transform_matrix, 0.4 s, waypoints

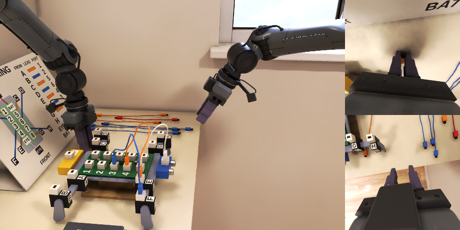R 407 44 113, 0 50 -86, 100 0 0, 32. L 350 395 16, -4 -14 -99, 96 -29 0, 13. Base. Camera -531 21 504, 92 11 -38, 12 -99 0
right matrix: -0.004 1.000 0.001 0.407 0.864 0.003 0.504 0.044 0.503 0.002 -0.864 0.113; gripper: 0.032
left matrix: 0.289 0.956 -0.043 0.350 0.946 -0.292 -0.140 0.395 -0.146 0.000 -0.989 0.016; gripper: 0.013
base: 0.000 0.000 0.000

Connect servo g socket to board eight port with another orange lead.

right matrix: -0.004 1.000 0.000 0.407 0.864 0.003 0.504 0.044 0.504 0.002 -0.864 0.113
left matrix: 0.254 0.967 -0.038 0.394 0.956 -0.256 -0.142 0.396 -0.147 0.000 -0.989 0.016; gripper: 0.000
